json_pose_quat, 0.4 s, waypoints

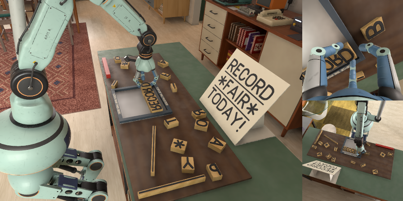R 426 116 848, 0 15 -99, 88 48 7, 49, tips 0 -35 147, 23 13 145, -30 18 147. Base. Camera 192 -799 1435, 23 77 -60, 96 -28 0
{"arm": {"position": [0.426, 0.116, 0.848], "rotation": [0.038, -0.508, -0.858, -0.063], "gripper": 0.049, "thumb": [0.000, -0.035, 0.147], "index": [0.023, 0.013, 0.145], "middle": [-0.030, 0.018, 0.147]}, "base": [0.000, 0.000, 0.000]}

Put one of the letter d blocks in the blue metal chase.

{"arm": {"position": [0.427, 0.116, 0.839], "gripper": 0.034, "thumb": [0.000, -0.028, 0.146], "middle": [-0.024, 0.009, 0.145]}}
